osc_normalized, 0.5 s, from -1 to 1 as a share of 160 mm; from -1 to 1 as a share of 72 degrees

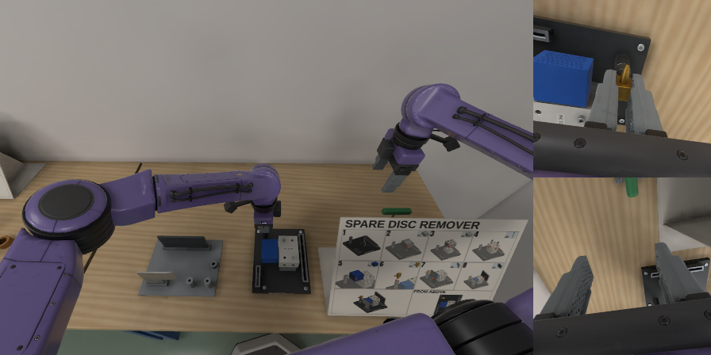R 423 -414 262, 1 1 -100, -97 25 -1, 68. L 446 -93 98, 1 -1 -100, 97 -26 1, 15. Base. Camera 125 -19 705, 63 -16 -76, -24 -97 0

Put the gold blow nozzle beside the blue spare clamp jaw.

[0.000, 0.000, 0.000, 0.000, 0.000, 0.000, -0.44, 0.003, 0.002, -0.023, 0.000, 0.000, 0.000, 1.00, 0.000, 0.000, 0.000]
